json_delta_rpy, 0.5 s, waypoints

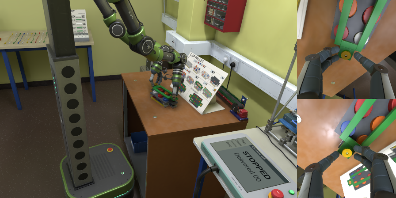R 516 -160 88, 1 2 -100, 63 77 3, 35, tips 0 -27 145, 12 25 146, -12 26 146. L 487 42 89, 2 2 -100, -93 -36 -3, 35, tips 0 27 145, 12 -25 147, -12 -25 146. Base. Camera -277 -1238 826, 42 76 -50, 88 -47 4

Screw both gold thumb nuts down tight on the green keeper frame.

{"right": {"position": {"x": 0.0, "y": -0.3, "z": 0.1}, "rotation": {"roll": -0.6, "pitch": 0.2, "yaw": 9.2}, "thumb": {"thumb_x": 0.0, "thumb_y": 0.2, "thumb_z": 0.0}, "index": {"index_x": 0.0, "index_y": 0.1, "index_z": -0.1}, "middle": {"middle_x": 0.0, "middle_y": 0.1, "middle_z": -0.1}}, "left": {"position": {"x": -0.1, "y": -0.5, "z": 0.4}, "rotation": {"roll": -0.6, "pitch": 0.3, "yaw": 9.2}, "thumb": {"thumb_x": 0.0, "thumb_y": -0.2, "thumb_z": 0.0}, "index": {"index_x": 0.0, "index_y": 0.2, "index_z": -0.1}, "middle": {"middle_x": 0.0, "middle_y": 0.4, "middle_z": -0.1}}, "base": {"forward": 0.1, "left": -0.2, "turn_left": 0.0}}
